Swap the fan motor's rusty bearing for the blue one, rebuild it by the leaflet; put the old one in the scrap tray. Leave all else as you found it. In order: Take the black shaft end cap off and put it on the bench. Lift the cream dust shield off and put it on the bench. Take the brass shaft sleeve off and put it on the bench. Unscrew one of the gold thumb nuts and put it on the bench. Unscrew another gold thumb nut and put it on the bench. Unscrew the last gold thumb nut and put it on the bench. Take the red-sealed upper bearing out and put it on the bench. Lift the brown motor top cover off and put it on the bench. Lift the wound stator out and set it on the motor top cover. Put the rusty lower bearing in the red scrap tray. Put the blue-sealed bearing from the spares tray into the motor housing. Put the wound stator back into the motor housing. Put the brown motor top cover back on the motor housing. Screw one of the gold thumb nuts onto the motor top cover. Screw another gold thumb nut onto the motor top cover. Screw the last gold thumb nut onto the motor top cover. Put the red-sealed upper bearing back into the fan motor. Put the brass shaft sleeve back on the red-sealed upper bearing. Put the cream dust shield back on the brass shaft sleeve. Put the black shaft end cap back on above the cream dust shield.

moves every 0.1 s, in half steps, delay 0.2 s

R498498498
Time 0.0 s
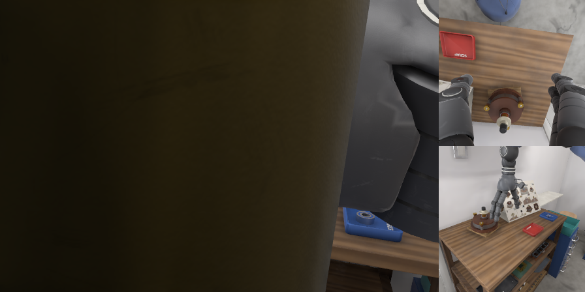C515 R459534476500600500402500518152t500408677i515590678m485590678e558441432

hold
R498500498
Re500500506
Re500496508
Re500494510
Re502494510
Re502490510
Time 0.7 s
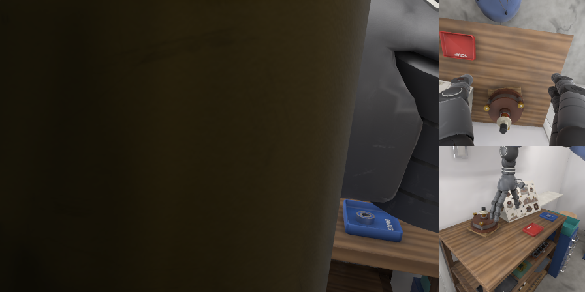C515 R459535476500600500402500518152t500408677i515590678m485590678e558440433

Re502490512
R496500498e501490514
Re501488514
Re502488512
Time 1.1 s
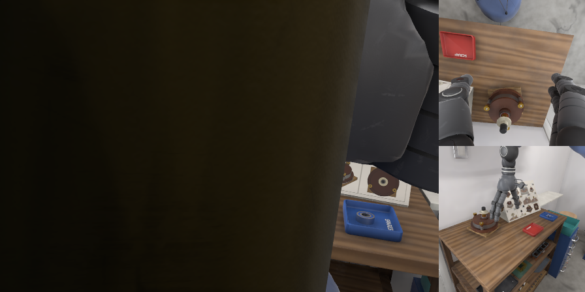C515 R459535476500600500402500518152t500408677i515590678m485590678e559438435

Re502488512
Re502488512
Re502488512
Re502488512
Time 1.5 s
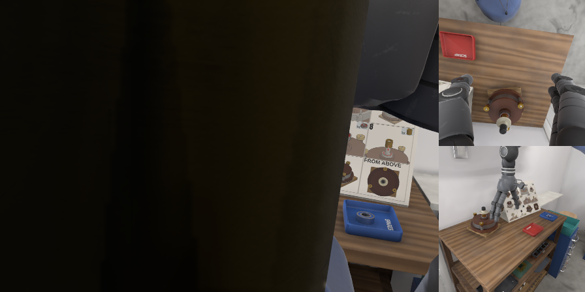C515 R459535476500600500402500518152t500408677i515590678m485590678e559433438

R498498498e502488512
Re502486512
Re500486512
R498498498e500488510
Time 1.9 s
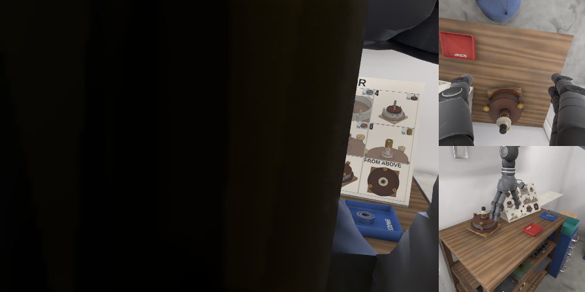C515 R459535476500600500402500518152t500408677i515590678m485590678e559431440

Re500492508
Re500494506
R498496498e500494506
Re500494504
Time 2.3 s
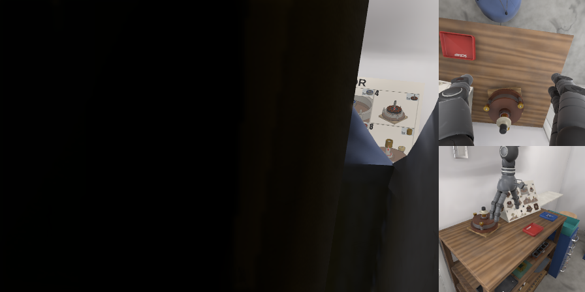C515 R459535476500600500402500518152t500408677i515590678m485590678e559427442

hold
hold
hold
hold
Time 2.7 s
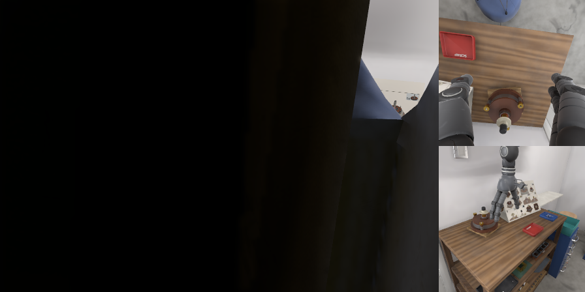C515 R459535476500600500402500518152t500408677i515590678m485590678e559425442

hold
hold
B500506499
B501516496
B502528493
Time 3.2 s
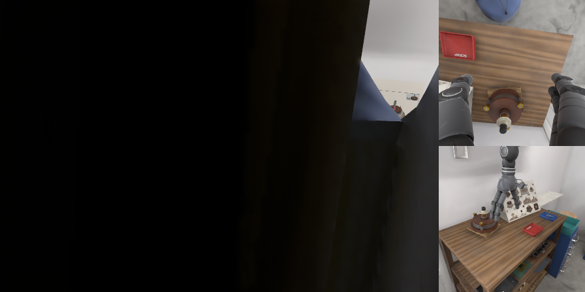C515 R459534476500600500402500518152t500408677i515590678m485590678e558425442

B503540491
B503549490
B503555488
B504560486
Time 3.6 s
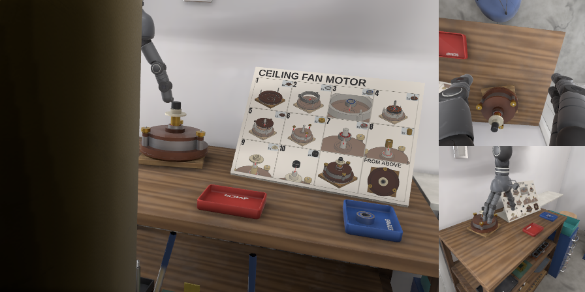C515 R449535480500600500402500520152t500408677i515590678m485590678e549425444

B505563486
B505563486
B504560487
B503554489
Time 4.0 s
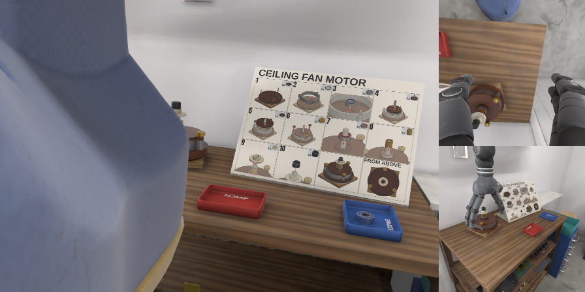C515 R428535489500600500403500525152t500408677i515590678m485590678e526425448

B503546490
B502536492
B501525495
B501513498
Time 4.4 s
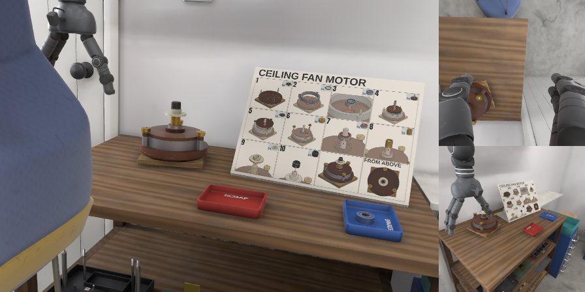C515 R415535495500600500404500528152t500408677i515590678m485590678e513425451

hold
hold
hold
hold
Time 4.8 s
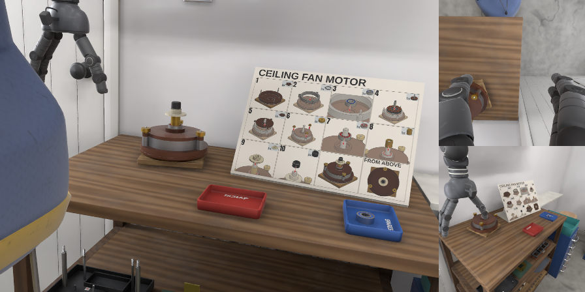C515 R412535497500600500404500528152t500408677i515590678m485590678e508425452

hold
E496503
E476515
E446533
